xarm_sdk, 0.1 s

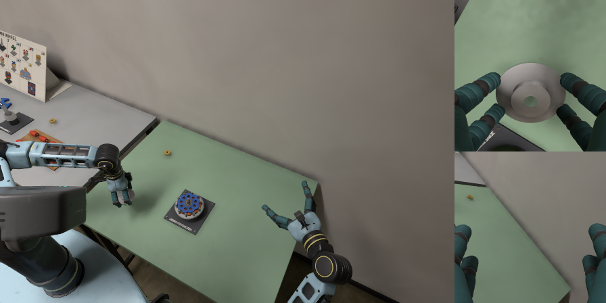R 518 -276 314, 66 72 -20, 72 -55 42, 112, tips 19 -66 131, 19 66 131, -19 66 131, -19 -66 131. L 361 278 101, 0 0 -100, 73 68 0, 57, tips 19 36 131, 19 -36 131, -19 -35 131, -19 36 131. Base. Camera 54 -321 997, 59 32 -75, 50 -86 3
right.set_servo_cartesian([518.1, -276.0, 314.0, 115.5, -62.0, 114.6])
right.set_gripper_position(850)
right.move_thumb(18.6, -65.9, 131.1)
right.move_index(18.6, 65.8, 131.2)
right.move_middle(-18.6, 65.8, 131.2)
right.move_ring(-18.6, -65.8, 131.2)
left.set_servo_cartesian([361.4, 277.8, 101.0, -179.9, -0.1, 132.7])
left.set_gripper_position(431)
left.move_thumb(19.0, 36.3, 130.8)
left.move_index(18.6, -36.4, 131.2)
left.move_middle(-18.6, -35.0, 130.9)
left.move_ring(-18.6, 36.3, 131.2)
base.move(0.0, 0.0, 0.0)

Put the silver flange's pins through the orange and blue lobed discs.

right.set_servo_cartesian([517.9, -276.1, 314.0, 115.4, -62.1, 114.7])
right.move_thumb(18.6, -65.8, 131.2)
right.move_index(18.6, 65.7, 131.2)
right.move_middle(-18.6, 65.7, 131.2)
right.move_ring(-18.6, -65.7, 131.2)
left.set_servo_cartesian([386.9, 230.9, 125.5, -179.8, -0.1, 135.7])
left.set_gripper_position(319)
left.move_thumb(18.6, 25.9, 129.4)
left.move_index(18.6, -17.6, 128.3)
left.move_middle(-18.6, -17.4, 128.0)
left.move_ring(-18.6, 17.7, 128.3)
base.move(0.1, 0.0, 0.0)
